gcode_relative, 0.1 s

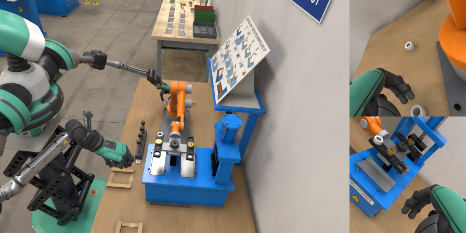R 434 -243 313, 1 1 -100, 98 20 1, 37, tips 15 21 124, 24 73 125, 7 73 126, -10 40 66, -21 39 60. L 552 551 45, 0 0 -100, -92 -40 0, 30, tips 15 -24 124, 23 -69 126, 7 -70 125, -10 -40 66, -22 -39 59. Base. Camera 627 -772 1005, 0 77 -64, 100 6 6

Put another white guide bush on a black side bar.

T2 G91 G1 X0.2 Y-0.1 Z-6.3 A0.0 B0.0 C0.0 S30.9
